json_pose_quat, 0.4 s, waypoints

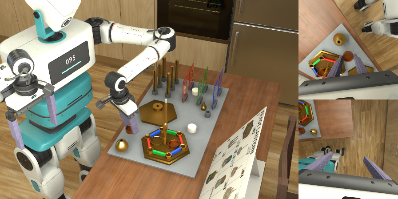R 274 -291 1167, 0 0 -100, 0 -100 0, 128. L 350 87 949, 7 22 -97, -96 29 0, 44. Base. Camera 1096 -835 1997, -46 65 -61, 82 57 -1
{"right": {"position": [0.274, -0.291, 1.167], "rotation": [0.000, -1.000, 0.000, 0.000], "gripper": 0.128}, "left": {"position": [0.350, 0.087, 0.949], "rotation": [0.093, -0.590, 0.799, 0.069], "gripper": 0.044}, "base": [0.000, 0.000, 0.000]}

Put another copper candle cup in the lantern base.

{"left": {"position": [0.387, 0.100, 0.952], "rotation": [0.104, -0.384, 0.916, 0.047], "gripper": 0.040}}
